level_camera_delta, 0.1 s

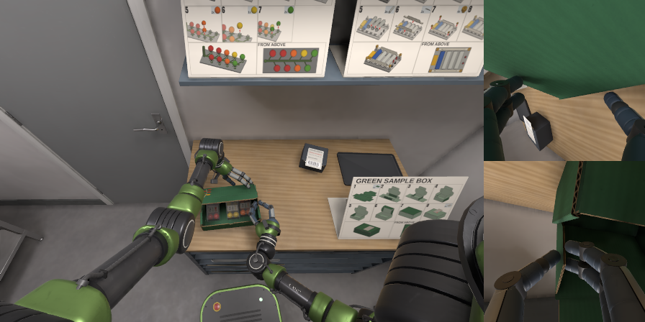R 64 828 357, -27 26 93, -91 24 -33, 4, tips 0 -14 146, 12 9 148, -12 5 144. L -7 840 464, 65 70 -28, -58 71 40, 102, tips 0 60 146, 12 -59 147, -12 -59 147. Base. Head -8 55. Camera 1829, 0 82 57, 100 0 0

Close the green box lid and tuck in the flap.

R523483474498500503510t500494500i500510500m500508501 L500501499501500501501t500500500i500500500m500500500 B500500500
